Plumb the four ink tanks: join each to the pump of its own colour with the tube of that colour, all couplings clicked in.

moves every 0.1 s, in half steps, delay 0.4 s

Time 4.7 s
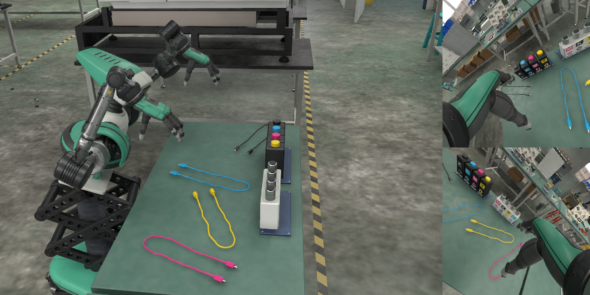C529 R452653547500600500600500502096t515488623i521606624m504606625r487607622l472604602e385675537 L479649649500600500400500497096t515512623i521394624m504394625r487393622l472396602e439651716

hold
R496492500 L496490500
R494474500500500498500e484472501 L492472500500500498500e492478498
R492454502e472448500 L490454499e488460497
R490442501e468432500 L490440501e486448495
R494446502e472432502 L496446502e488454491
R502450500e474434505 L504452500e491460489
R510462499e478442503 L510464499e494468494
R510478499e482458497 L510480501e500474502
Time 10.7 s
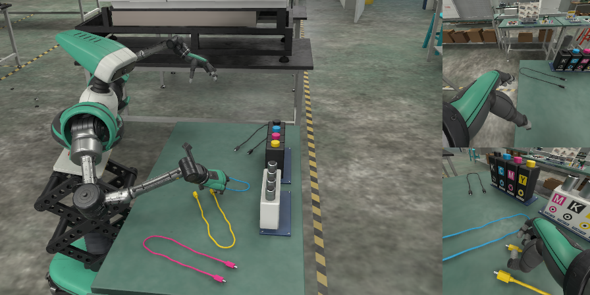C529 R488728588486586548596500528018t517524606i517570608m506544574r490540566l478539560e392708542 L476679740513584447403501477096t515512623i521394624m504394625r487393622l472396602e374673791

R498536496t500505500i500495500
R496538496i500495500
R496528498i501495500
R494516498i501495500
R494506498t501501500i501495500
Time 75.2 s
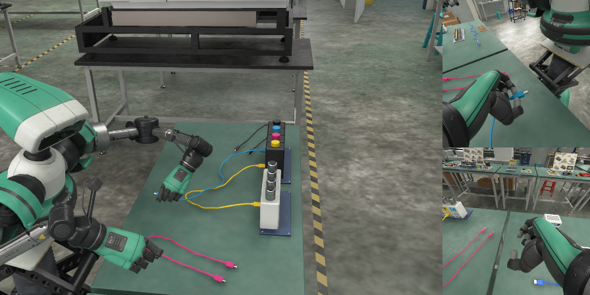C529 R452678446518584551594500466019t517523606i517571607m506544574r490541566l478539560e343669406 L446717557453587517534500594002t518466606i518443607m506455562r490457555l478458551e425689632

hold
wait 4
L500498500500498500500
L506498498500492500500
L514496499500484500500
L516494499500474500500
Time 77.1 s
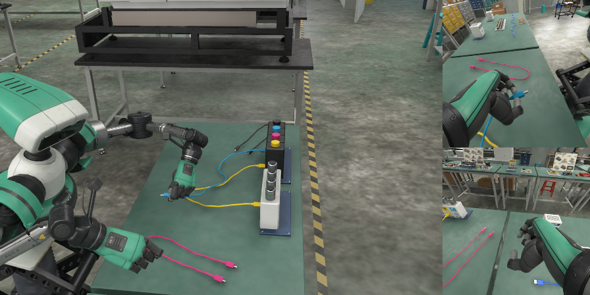C529 R452678446518584551594500466019t517523606i517571607m506544574r490541566l478539560e343669406 L453716555451587493485500599002t518466606i518443608m506455562r490457555l478458551e418688640

L520500497500462498500t501492496i502509496
L520500497500462500500
L520502495500460500500
L522502495500460500500t500492496
L522500497502462500500
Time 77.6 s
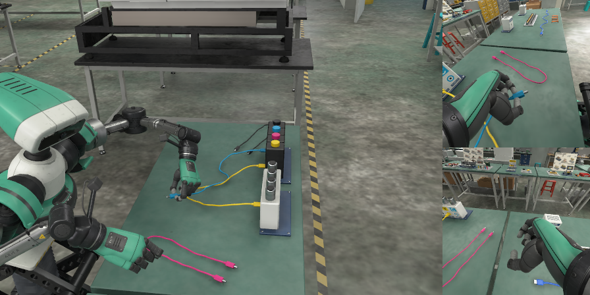C529 R452678446518584551594500466019t517523606i517571607m506544574r490541566l478539560e343669406 L458715553457587477451499587002t518466606i518443608m506455562r490457555l478458551e412685646

L520500497502462500500
L520502497500462498500
L520502495500462498500
L522502495502460500500
L522500495502460500500t501491495i501510495
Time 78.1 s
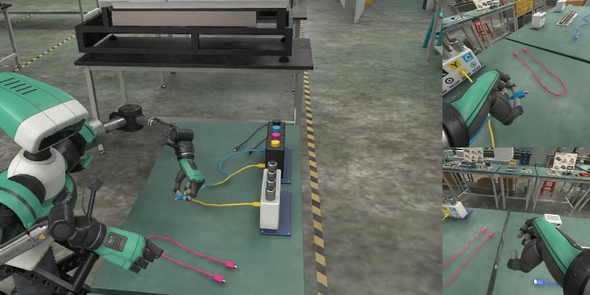C529 R452678446518584551594500466019t517523606i517571607m506544574r490541566l478539560e343669406 L464716552467587465424497565002t518466606i519443608m506455562r490457555l478458551e408684649

L524502495500462500500
L522504495500462500500t501492495i501509495
L524504495502460500500t501492496
L524502493502460500500t501491495i502510495e521498487
L524504493500462500500
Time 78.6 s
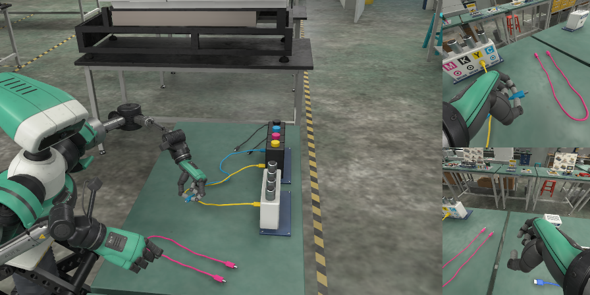C529 R452678446518584551594500466019t517523606i517571607m506544574r490541566l478539560e343669406 L471716550481588456406498535002t518466606i519443608m506455562r490457555l478458551e407683650

L524504495500462500500t501492496i502509496
L524504495502460500500
L522504493502460500500t501491495i502510494
L523504491500462500500
L523506491500462502500t501489494i501512493
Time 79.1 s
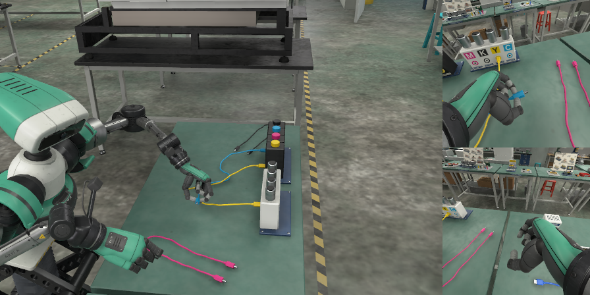C529 R452678446518584551594500466019t517523606i517571607m506544574r490541566l478539560e343669406 L478718549497588452400497501002t518466606i519443608m506455562r490457555l478458551e411683647

L524506493500462502500t501492496i500509496
L524506493502460500500t501491495i501510495e536502460
L522506495502460500500t501492496i501509496
L522504493502462500500t501491495i501510494
L524506493500462500500t501492496i501509495
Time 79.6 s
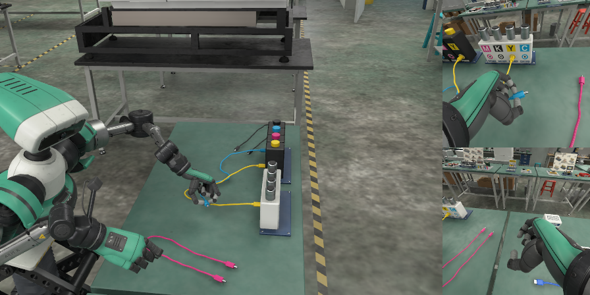C529 R452678446518584551594500466019t517523606i517571607m506544574r490541566l478539560e343669406 L485719547513588455406496466002t518466606i519443608m506455562r490457555l478458551e419686640

L524506493500462500500
L522508493500462502500
L522506493502460502500
L522506493502460500500e527500445
L522506493500462500500t501491495e525498447
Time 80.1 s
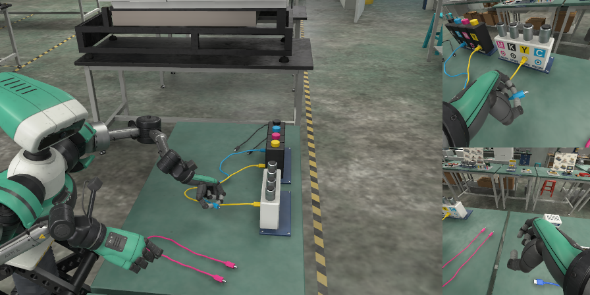C529 R452678446518584551594500466019t517523606i517571607m506544574r490541566l478539560e343669406 L492721546527588462424496435002t518466606i518443608m506455562r490457555l478458551e428687628

L522508495500462500500t501492496
L520508495500462500500
L520506493500462500500
L520508493500462502500
L520508495500464502500
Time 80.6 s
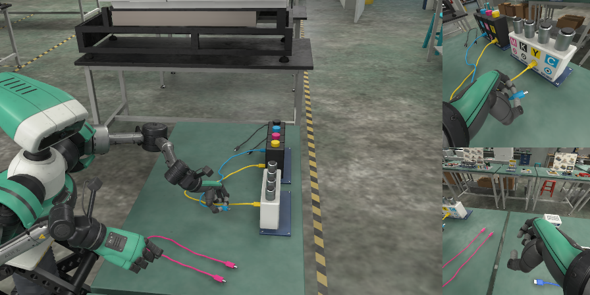C529 R452679446518584551594500466019t517523606i517571607m506544574r490541566l478539560e343669406 L498723545538589474451495413002t518466606i518443608m506455562r490457555l478458551e435688615

L512504497500476500500
hold
hold
hold
L500500500
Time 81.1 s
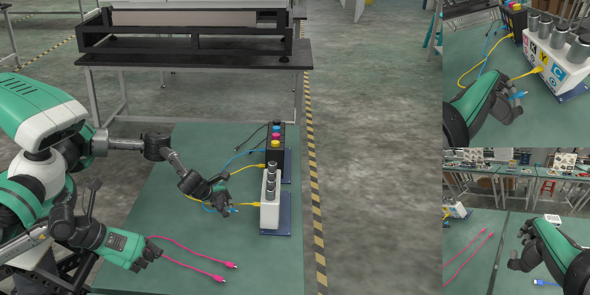C529 R452678446518584551594500466019t517523606i517571607m506544574r490541566l478539560e343669406 L504725544543589487482494402002t518466606i518443608m506455562r490457555l478458551e439690600

hold
L502500502
hold
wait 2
L516502497500498500500t501493497i502508496
L530504494t501494497
